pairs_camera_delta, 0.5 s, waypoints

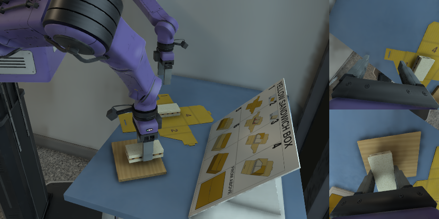R -59 120 823, -4 85 53, -32 -52 79, 52. L -3 -139 1183, -5 84 54, 28 53 -80, 83. Base. Camera 592, 5 -85 -53

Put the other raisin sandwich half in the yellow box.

R: position x=+68 y=-91 z=+145 rotation rx=+0.0 ry=+1.7 rz=+1.2 grip=-3 | L: position x=+0 y=+0 z=+1 rotation rx=-0.1 ry=+0.0 rz=+0.0 | base forward=+0 left=+0 turn_left=+0.0
